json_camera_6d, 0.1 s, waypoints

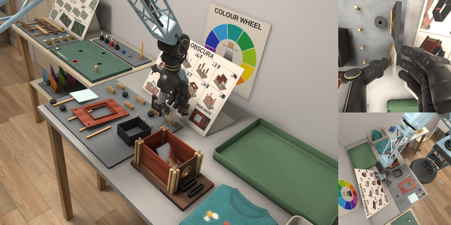R 8 -21 1185, -3 76 65, 72 -44 54, 18, tips 0 -22 176, 30 20 178, 0 19 178, -30 20 178. Camera 768, 10 -80 -59
{"arm": {"position": [0.008, -0.021, 1.185], "rotation": [-0.695, -0.481, 0.535, 0.718, -0.437, 0.541], "gripper": 0.018, "thumb": [0.000, -0.022, 0.176], "index": [0.030, 0.020, 0.178], "middle": [0.000, 0.019, 0.178], "ring": [-0.030, 0.020, 0.178]}}

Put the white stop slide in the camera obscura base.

{"arm": {"position": [0.008, -0.021, 1.185], "rotation": [-0.695, -0.481, 0.535, 0.719, -0.437, 0.541], "gripper": 0.015, "thumb": [0.000, -0.020, 0.176], "index": [0.030, 0.017, 0.178], "middle": [0.000, 0.017, 0.178], "ring": [-0.030, 0.019, 0.178]}}
